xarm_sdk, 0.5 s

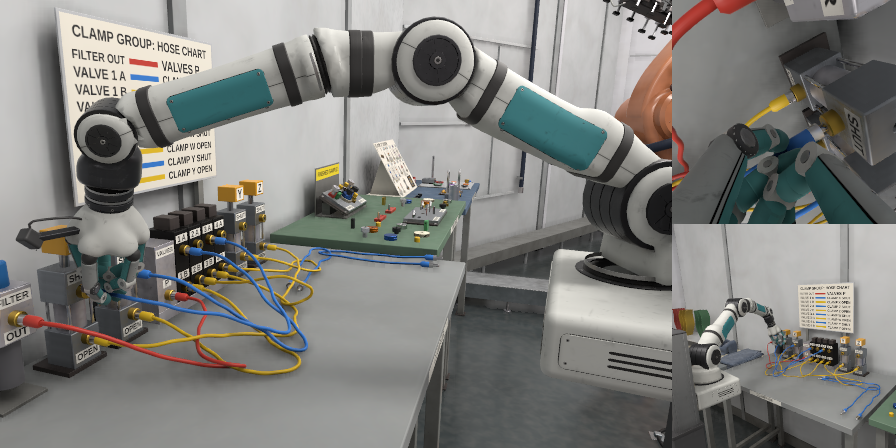R 756 302 129, 29 -14 -95, 27 -94 22, 14, tips 0 -7 145, -20 6 93, 16 22 147, -7 9 148, 12 4 124. Base. Camera 160 806 393, 40 -89 -22, -91 -41 1
arm.set_servo_cartesian([755.7, 302.1, 128.9, 167.1, -13.7, 18.9])
arm.set_gripper_position(76)
arm.move_thumb(0.0, -7.3, 144.8)
arm.move_index(-20.1, 6.3, 93.0)
arm.move_middle(15.6, 21.6, 147.0)
arm.move_ring(-7.1, 8.7, 148.0)
arm.move_little(12.0, 3.8, 124.2)
base.move(0.0, 0.0, 0.0)

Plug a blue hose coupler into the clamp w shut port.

arm.set_servo_cartesian([761.9, 301.8, 131.2, 167.1, -14.0, 18.8])
arm.set_gripper_position(3)
arm.move_thumb(0.0, 6.1, 135.6)
arm.move_index(-20.0, 6.2, 93.4)
arm.move_middle(15.4, 19.8, 145.9)
arm.move_ring(-0.1, 0.7, 142.0)
arm.move_little(12.3, 3.8, 124.0)
base.move(0.1, 0.0, 0.0)
